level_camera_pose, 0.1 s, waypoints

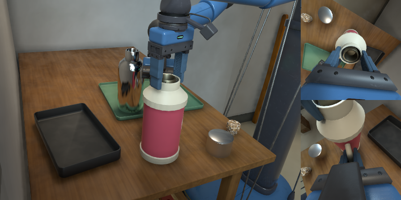R 46 342 663, 1 70 -71, -100 -1 -3, 18. L 59 244 584, 1 100 0, -76 1 -65, 62. Base. Camera 461, 3 46 89, 100 -7 0
R511585416501570429400499497018 L515561396501600500424501435062 B500500500

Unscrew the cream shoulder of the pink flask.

R511585416502571429400500497000 L515560396500600501441501419053
